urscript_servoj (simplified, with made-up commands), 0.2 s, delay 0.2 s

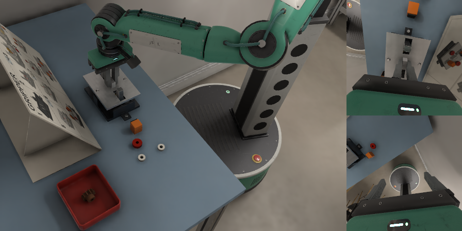R joints 19 7 -33 104 18 -116 38, 495 -80 217, 0 0 -100, 0 -100 0, 110. L joints 34 27 -53 76 43 -81 -33, 591 221 80, 0 1 -100, 93 36 0, 12. Torso joints 945. Base. Camera 692 951 889, -24 -57 -79, -96 24 12
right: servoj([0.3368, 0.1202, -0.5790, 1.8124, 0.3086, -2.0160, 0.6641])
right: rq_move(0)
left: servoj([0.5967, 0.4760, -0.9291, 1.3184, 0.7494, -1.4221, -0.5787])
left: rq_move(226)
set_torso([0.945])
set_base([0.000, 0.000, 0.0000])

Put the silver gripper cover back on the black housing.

left: servoj([0.5916, 0.4661, -0.9333, 1.2944, 0.7421, -1.4016, -0.5852])
left: rq_move(255)
set_base([0.000, 0.000, 0.0002])
